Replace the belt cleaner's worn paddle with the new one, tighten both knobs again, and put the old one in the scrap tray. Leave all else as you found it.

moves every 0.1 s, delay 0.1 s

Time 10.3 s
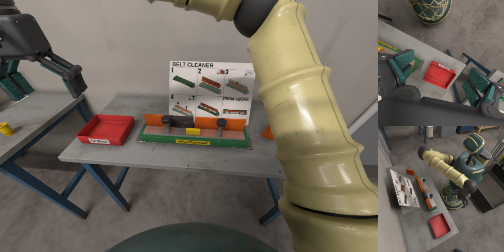C542 R420541322500600500401500489112e537502343

hold
R502501501500502500500
R506502504500505500494
R512503507500510500500
R516505510500514500497
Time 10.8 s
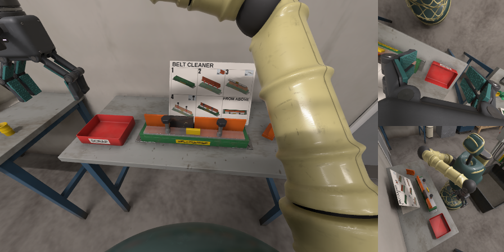C542 R421542323500600500400500495106e539502343

R518506512500517500500
R519506513500518500496
R519506513500517500500
R519507513500517500497
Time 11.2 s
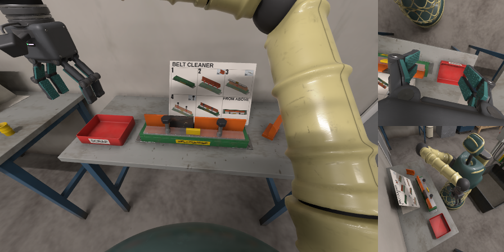C542 R429544328500600500402500520098e547500343

R519507513500517500500
R519506512500517500496
R519506511500517500500
R519506510500518500496
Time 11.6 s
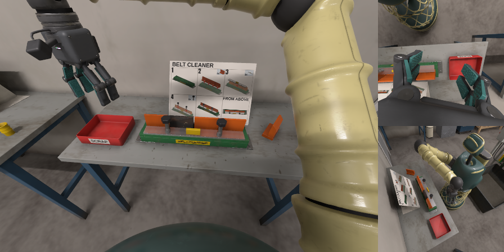C542 R437547334500600500411500545089e557499343

R519506511500518500500
R519507512500517499497
R519507513500517499500
R519507513500517500496
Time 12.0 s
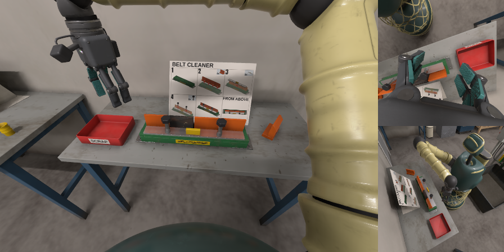C542 R447551340500600500428500569081e567497341

R519506513500517500500
R518506513500517500496
R518507512500517500500
R519508511500517500500
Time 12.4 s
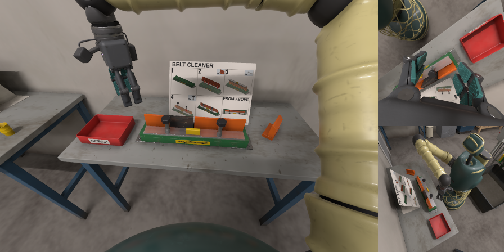C542 R454553345500600500445500584072e574497339

R517506510500515500500
R512504507500511500500
R507502504500507499500
R503501501500502499503
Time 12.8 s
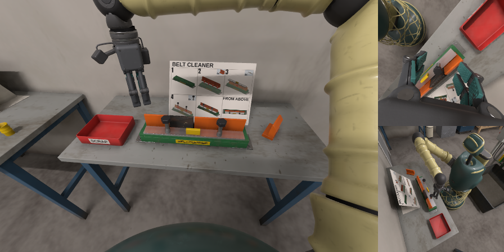C542 R461556349500600499464501593072e581496337

R500500500501500500500
R499500500501500500495
R500499500500500500500
hold
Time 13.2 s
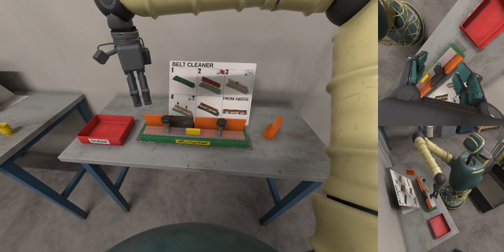C542 R461556349500600500464500593070e581496337

hold
hold
R500502500500504500500
R502503501500509500500
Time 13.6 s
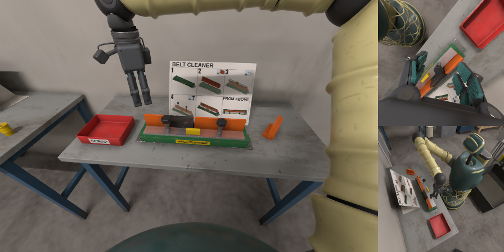C542 R461556349500600500465500594070e581496337

R504504502500513500503
R505504502500517500500
R505504502500519500500
R505504502500519500494
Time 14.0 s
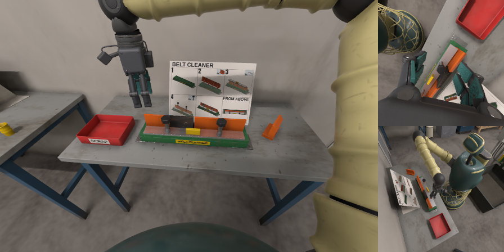C542 R463558350500600500489500599073e582493334

R504504503500519500500
R504504503500519500500
R504503503500519500500
R504503503500519500500
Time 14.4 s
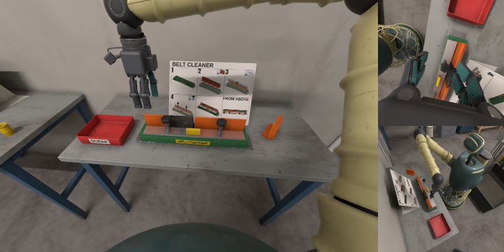C542 R465560351500600499515500599067e583491332

R504503503500518500500
R505504503500519500500
R505504503501519500503
R505505503501519500497
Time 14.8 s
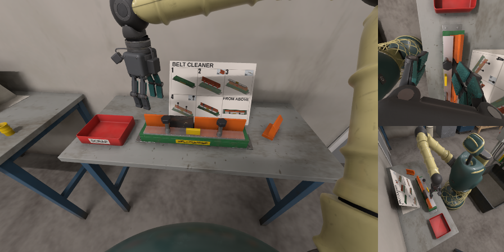C542 R467561353500600499542501591067e584488329

R504504502500519500500
R504505502500519500493
R505504503500518500500
R504503502500518500500
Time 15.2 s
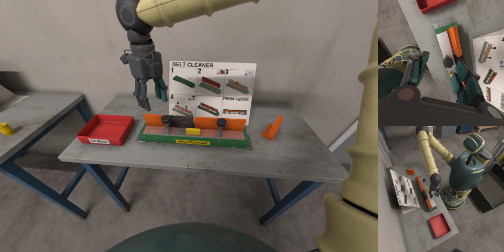C542 R469564354500600500569500573063e584483324

R504503502500519500500
R505504502500519500500
R505504502500519500500
R505504502500519500503
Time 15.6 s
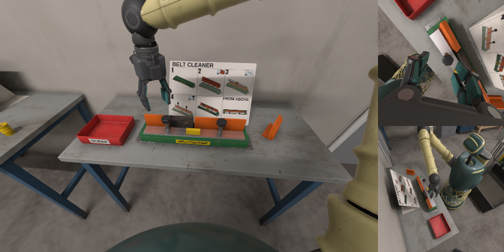C542 R472565355499600500587501550063e583480321

R505504502500519500500
R504504503500518500496
R505505503500518499500
R504505503500519499500
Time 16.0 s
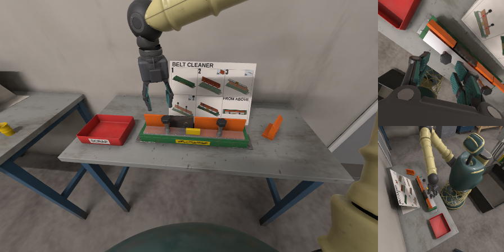C542 R474567356499600499596501527060e583478318

R504504502500519500500
R505504503501519500500
R505504503501519500500
R504504502500519500497e499496495
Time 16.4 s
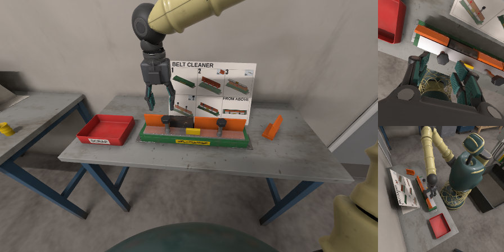C542 R476569358500600500600500498060e581474314

R504504502500518500500
R505504504500518500500e502501500
R504503503500519500500
R504504503500518500500e503502502
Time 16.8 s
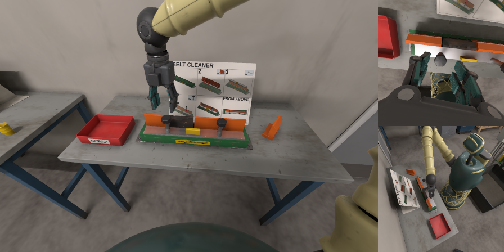C542 R478571359500600500596500471057e581473312

R503503503500515500500e507507508
R503503503500511500500
hold
hold
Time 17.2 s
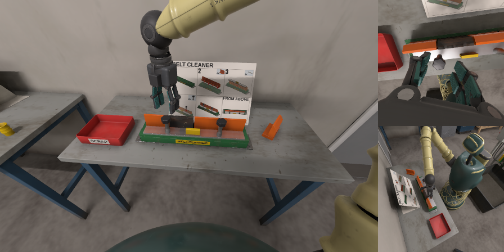C542 R479573360499600500588500452057e582474313

hold
R501500500500500500500
R500500500500500500503
R499503499
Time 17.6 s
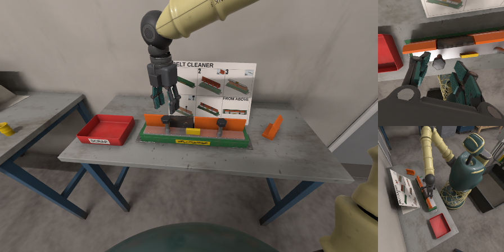C542 R479572360499600500588500452057e582474313

R498506498500500500495
R497510496500499500500
R496513495
R496515496
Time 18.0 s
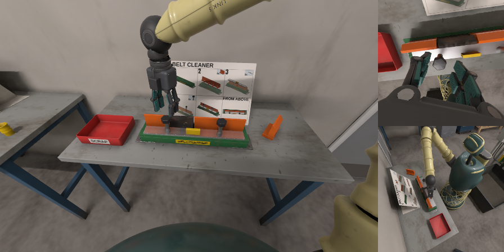C542 R478576359499600500588500453055e581474314

R498516497500499500500
R499516498
R500516498
R500513499
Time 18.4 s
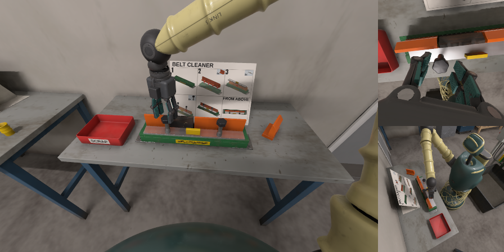C542 R478584357500600500588500453055e579476317

R499509499
R499504500
hold
hold
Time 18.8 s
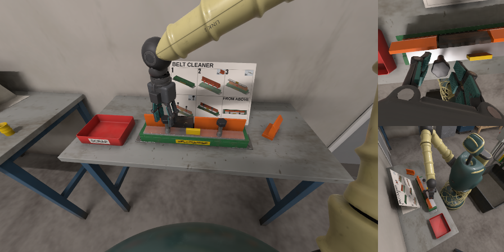C542 R477586357499600500588500453055e578476318

hold
R500500500500500500490
hold
hold
hold
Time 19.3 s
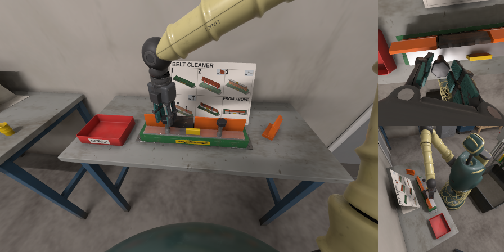C542 R478586357499600500588500453045e578476318

R499500500500500500460
R499500500500500500460
R500500499500500500490
R500500499500500500490
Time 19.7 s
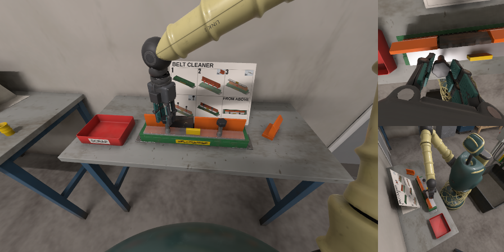C542 R477586357499600500589501453038e578477318

R500500499500500500490
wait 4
R500500499500493500500
R500499499500485500500
R500500499500481500500
R500500499500481500500
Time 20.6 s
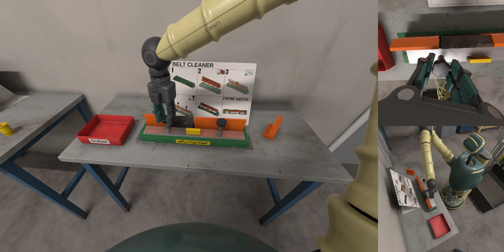C542 R477586357499600500593501463038e579478319

R500500499500481500500
R500500499500482500500
R500500499500489500500
R500500499500496500500
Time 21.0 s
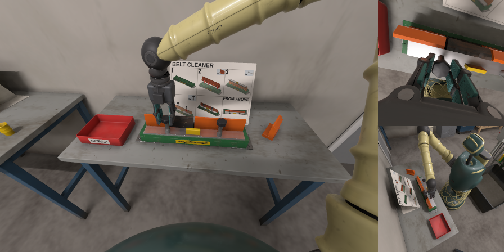C542 R477586358500600500599500489038e583482323

hold
hold
R500499499500492500500
R499497499500482500500
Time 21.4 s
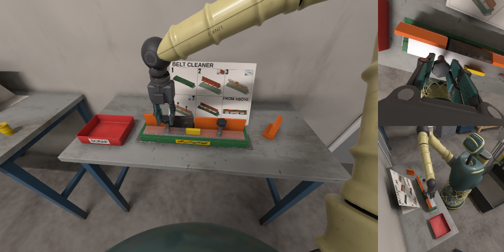C542 R477586358500600500600500497038e583483324

R499497499500467500500
R499497499500453500500
R499497499500447500500
R499497499499446500500
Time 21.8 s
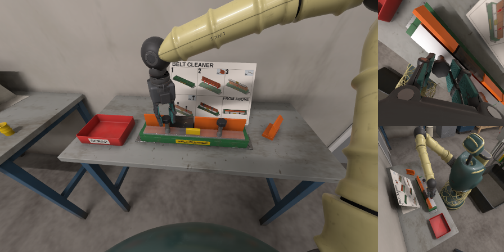C542 R477586358500600500588500547038e587490329

R499497499499446500500
R500497499500446500500
R500497499500446500500
R500497500500446500500
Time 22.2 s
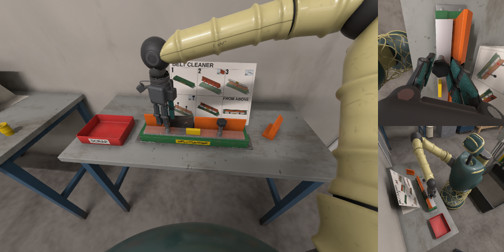C542 R477586358500600500526500596038e592502338

R500497500499446500500
R500497500499446500500
R500497500499446500500
R500497500499446500500
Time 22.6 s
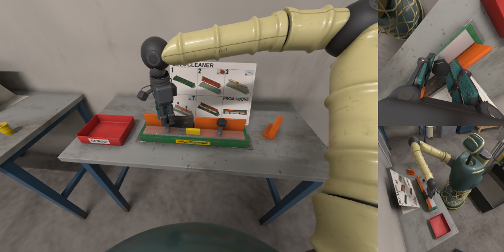C542 R476586357500600501448500585038e595512344

R500498500499446500500
R500498500499446500500e503525512
R500498500499446500500
R500498500499447499500
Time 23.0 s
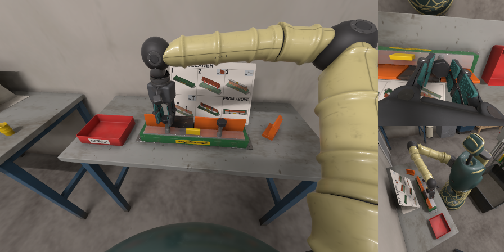C542 R476586357500600501402500521038e597523349

R500498500500446499500
R500498500500446499500
R500499500500446499500e498521509
R499499500500450499500
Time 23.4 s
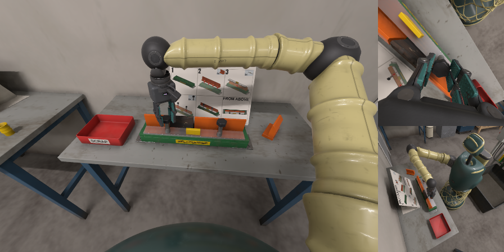C542 R477586357500600500417500444038e597531353

R499499500500469500500
R499499500500488500500
hold
hold
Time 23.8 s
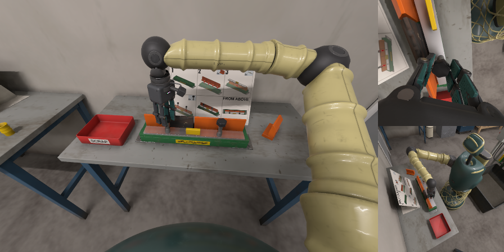C542 R477586357500600500445500417038e597537355

R499499500500501500519
hold
hold
R500500499
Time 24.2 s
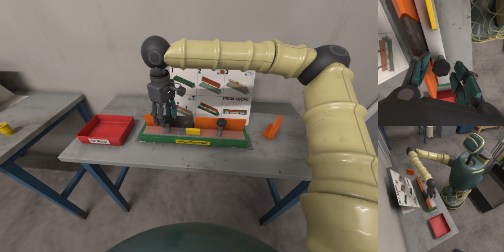C542 R477585357500600500444500417056e597537355

R500500499500501500500
R500500500500506500500
R499501500500513500500
R499501499500529500500
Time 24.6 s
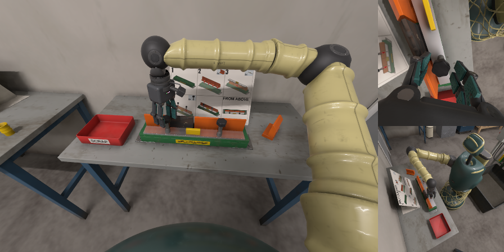C542 R477586357500600500436500423057e597536355

R500500499500545500500
R500499499500551500500
R500499500500552500500e499482493
R500499500500552500500
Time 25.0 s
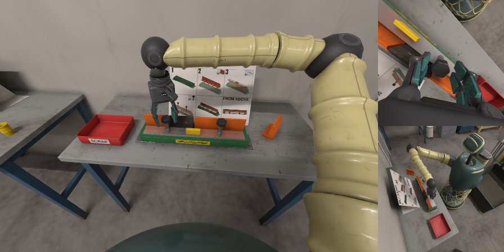C542 R476586357500600500401500484057e597528352

R500499500500553500500
R500499499500552500500
R500499500500552500500
R500499500500552500500e498481490
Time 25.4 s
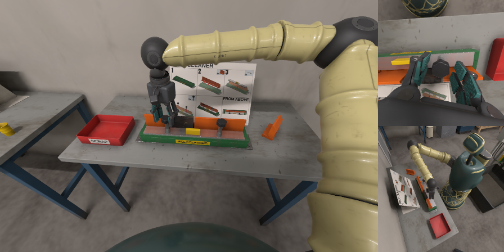C542 R476586357500600500414500550057e596521349

R500499500500552500500
R500500500500552500500
R499499500500553500500
R499499499500552500500
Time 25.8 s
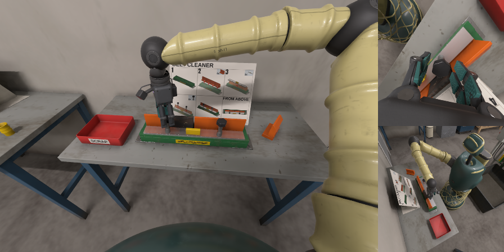C542 R476586358501600500475500597057e595512344

R500499500500552500500
R500499500500552500500
R500500500501552500500
R500500499501552500500
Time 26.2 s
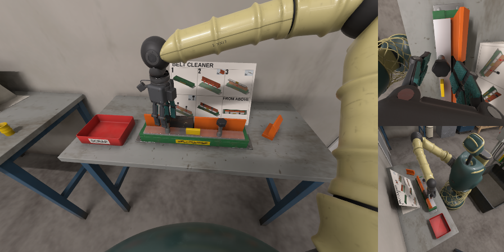C542 R477586358500600500559500580057e591498336

R500499499500553500500
R500499500500552500500e489476483
R499500500500552500500
R499500500500552500500
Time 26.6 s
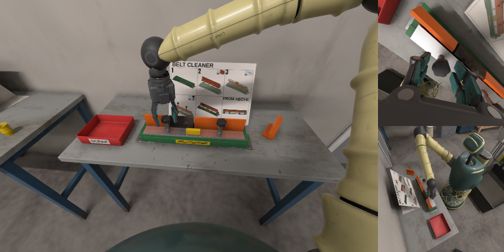C542 R477586357500600499599500514057e586487328

R499499499500552500500
R500499500501552500500
R500499500501552500500
R500499500500552500500
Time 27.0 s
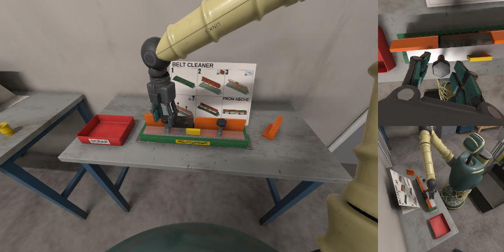C542 R477586357500600500585501448057e579478320

R500500500500549500500
R500500500500531500500
hold
R500500501500501500500
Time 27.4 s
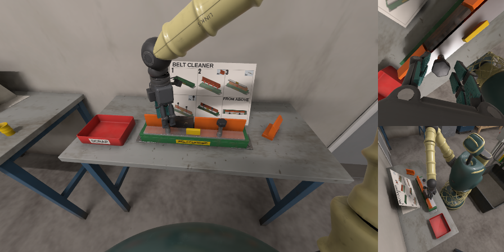C542 R477586357499600500544500410057e570469310

R500500500500500500460
R499500499500499500460
R500499500500499500460
R500500500500500500461
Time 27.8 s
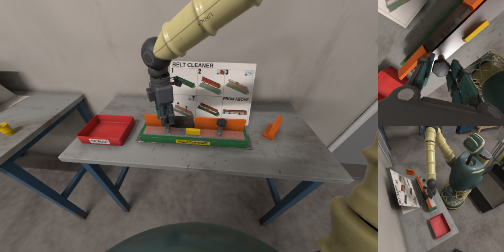C542 R477586357499600500544501410038e570469310

hold
hold
R501499500500492499500e510509509
R501499500500482499500e521518520
R501499500500470500500
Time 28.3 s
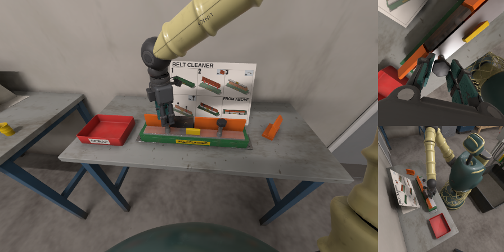C542 R477586357500600501548501412038e572470311

R501499500499459500500
R500499501499453500500
R500499501499453500500
R500499501499453500500
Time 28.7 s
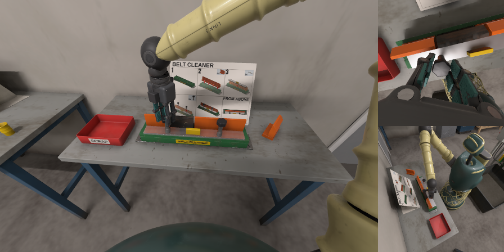C542 R477586357500600500587500451038e581480321

R500499501500453500500
R500499501500452500500
R500499501500452500500
R499499501500453500500
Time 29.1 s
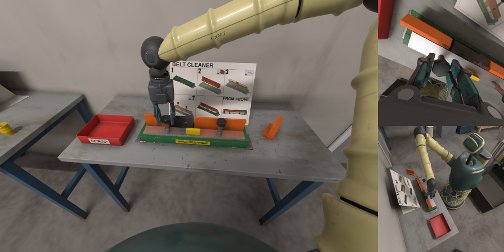C542 R477586357500600500596500528038e589494332

R499499501500453500500
R499499500500453500500
R499500500500453500500
R499500500500453500500
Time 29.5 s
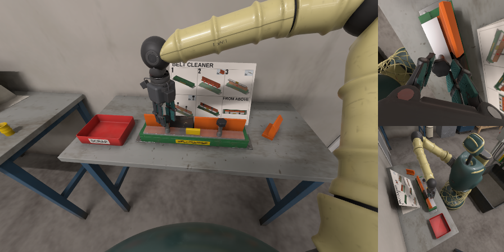C542 R477586358500600500562500578038e592501337

R498499499500455500500
R498499500500464500500e503511507
R498498500500473500500
R498498500500468500500
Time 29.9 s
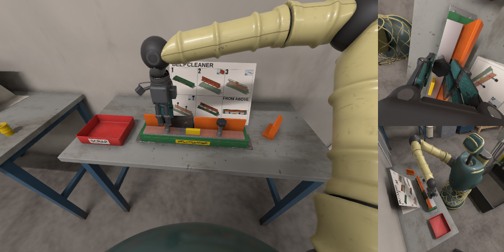C542 R476586358501600500499500600038e594510343

R498498499499459500500
R498497499499454501500
R498497499499453501500
R498497499499453500500
